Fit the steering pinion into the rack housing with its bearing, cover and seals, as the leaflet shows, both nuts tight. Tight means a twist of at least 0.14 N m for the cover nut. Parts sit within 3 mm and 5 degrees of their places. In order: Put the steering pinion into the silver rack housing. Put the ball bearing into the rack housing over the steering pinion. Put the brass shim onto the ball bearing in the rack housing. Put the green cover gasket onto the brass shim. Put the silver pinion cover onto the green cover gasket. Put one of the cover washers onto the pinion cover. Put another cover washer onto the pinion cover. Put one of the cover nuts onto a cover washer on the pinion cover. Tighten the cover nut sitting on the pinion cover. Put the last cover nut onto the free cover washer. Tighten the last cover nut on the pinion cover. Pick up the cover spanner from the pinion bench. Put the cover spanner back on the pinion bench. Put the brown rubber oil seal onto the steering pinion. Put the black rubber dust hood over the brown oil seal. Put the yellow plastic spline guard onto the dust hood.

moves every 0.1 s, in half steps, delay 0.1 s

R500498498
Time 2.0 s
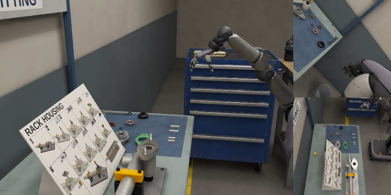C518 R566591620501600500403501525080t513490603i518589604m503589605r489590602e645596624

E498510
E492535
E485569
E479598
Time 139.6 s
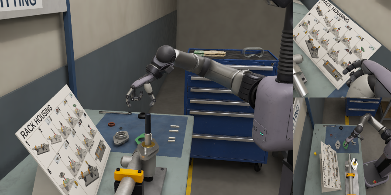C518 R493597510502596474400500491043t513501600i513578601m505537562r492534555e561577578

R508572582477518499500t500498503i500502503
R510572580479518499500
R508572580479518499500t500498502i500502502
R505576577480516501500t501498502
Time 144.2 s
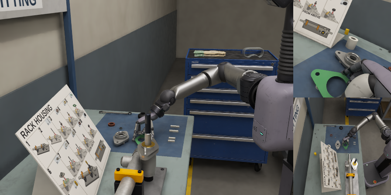C518 R494642538495587451401501511043t513501606i513577607m505537560r492534554e587585588

Rt500504501i500501500m500501500r500500499
Rt500506501i500497501m500500497
Rr500500497
Rm500500497
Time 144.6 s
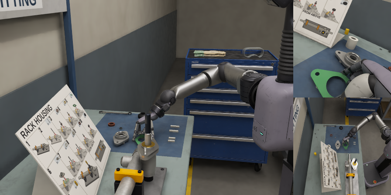C518 R495642538496587451401501511044t513500606i513578607m505537560r492534554e587585588

Rm500500497r500500498
Rr500500498
Rm500500497r500500498
Rr500500498
Rm500500498r500501498
Rm500501498r500501498
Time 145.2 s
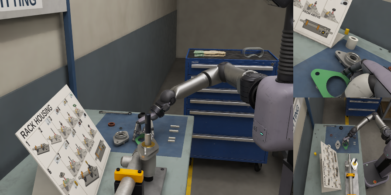C518 R495642538496587451401501511043t513501606i513578607m505537555r492534550e587585588

hold
Rr500501499
Rr500501499
hold
Rr500501499
R500496498
R499494496
R499490496t499503500
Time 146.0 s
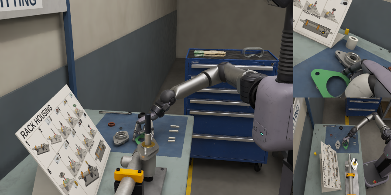C518 R494642538496587451401501511043t513501606i513578607m505538553r492536547e587585588

R500486498
R500482500
R500480500t500503500
R500480498i500497500
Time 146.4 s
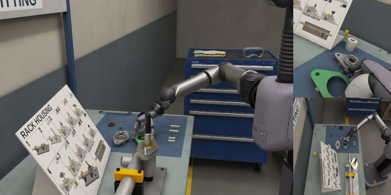C518 R494640538496587451401501511043t512502606i513578607m505538553r492536547e587585588

R500478498t501503500
R500476498t501504500i500496500
R500478498
R502486498t500505500i500495500
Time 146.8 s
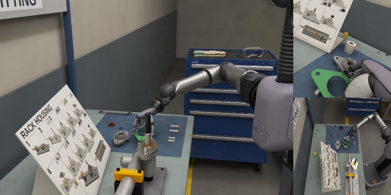C518 R494636538496587451401501511042t513502605i513577607m505538553r492536547e588585588

hold
Rt500505500
R500498498t500506500i500495500
hold
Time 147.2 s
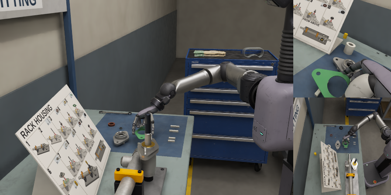C518 R494635538496587451401501511042t513503605i513576606m505538553r492536547e588585588

Rt500507500i500494500
R499490494
R500480492500502500500i500493500
R500470490
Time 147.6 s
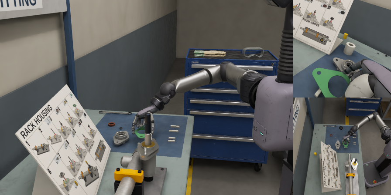C518 R494634538496587451401501511041t513503605i512576606m505538553r492536547e588585588

R500462490
R497456488t500508500i501493500
R495450487
R494440483
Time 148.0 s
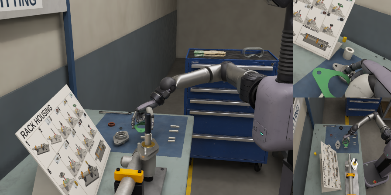C518 R494627536495587451401501512040t513503605i513575605m505538553r492536547e588585588

R496434480500502498500
R499432476
R499434469500502500500
R501442461
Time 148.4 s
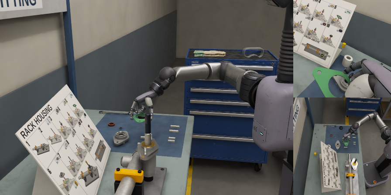C518 R493616533495587451401502512040t512504605i513575605m505538553r492536547e586584588

R502446452500502500500
R504450446
R507450441500502500500
R509448439
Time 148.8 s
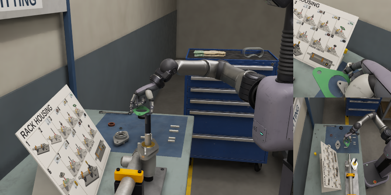C518 R494606525495587451401502513040t512504605i513575605m505538553r492536547e582583587

R508448437500502500500
R506448437e451492484
R504446438500502500500
R505446439500502500500
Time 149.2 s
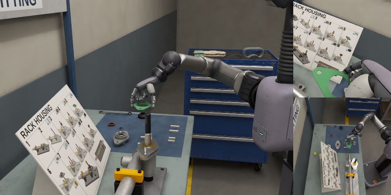C518 R495597514494587451401502515040t512504605i513575605m505538553r492536547e574580585

R505444439t502507500i500493501
R505446439498502500500e449480475
R505450439
R505452439500502500500
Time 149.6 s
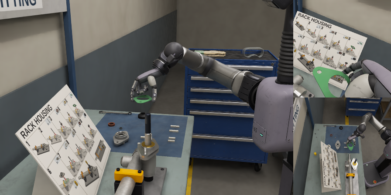C518 R496587503493587451401502516040t514504605i513576606m505538553r492536547e565577580

R507456439
R507464433500502502500t499507500
R508478428
R509490424500502500500e451482456
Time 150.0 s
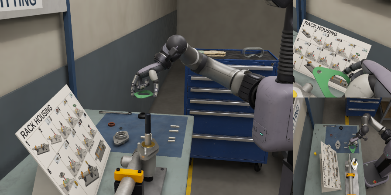C518 R496579492493587451401501517040t514504605i513575606m505538553r492536547e555572574

R509496422500502500500
R509498422
R507496424500502500500
R510500426
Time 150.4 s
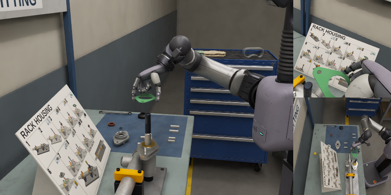C518 R498579478492587451402501518040t513503604i513575606m505538553r492536547e547569565

R510506428e463488447
R509522441
R505538460
R501554479
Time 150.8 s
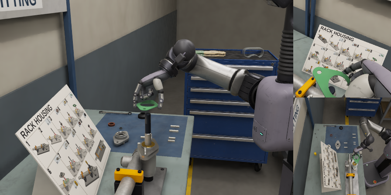C518 R499581466492587451402502519040t513504604i513575606m505538553r492536547e540566556

R500566492
R500568500
R500564502e500532510
R502558500
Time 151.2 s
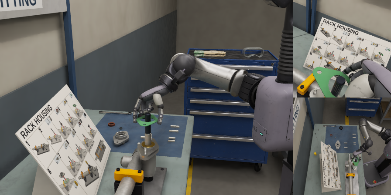C518 R499593465492587451402501519040t513504604i513575606m505538553r492536547e539570556

R502552498
R501544496
R503536495
R503526495
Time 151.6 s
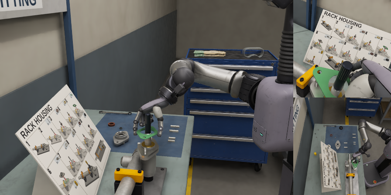C518 R499602465492587451402501519040t513504604i513575606m505538553r492536547e539574557

R503518497
R502510498
R502504498500502500500
hold
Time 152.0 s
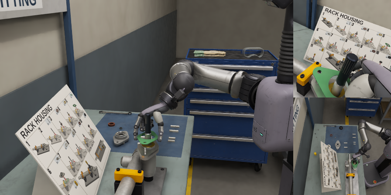C518 R499605464492587451402502519040t513504604i513575606m505538553r492536547e539576557

hold
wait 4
R504500499
hold
hold
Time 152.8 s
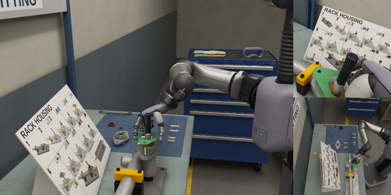C518 R499606464492587451402502520040t513504604i513575606m505538553r492536547e538576557

R502498498
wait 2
R502500498504500501500
R501500496508502500500
R501502496510502500500
R501506496510504500500
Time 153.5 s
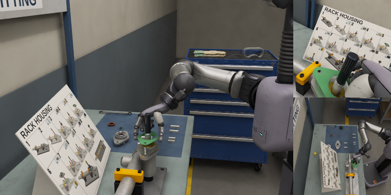C518 R499606464491588453402501520040t513504604i513575606m505538553r492536547e538575556

R503506495
R502506498
R502506498
R502506500
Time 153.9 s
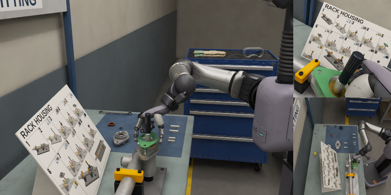C518 R499607464491590457402500522040t513504604i513575606m505538553r492536547e537575554

R502504500e498510500
R502504498
R502504498
R502504498
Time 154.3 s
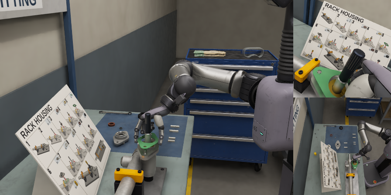C518 R499608464491590457402500522040t513504604i513575606m505538553r492536547e537576554

R502504500
R502504500
R502504498
R502504498
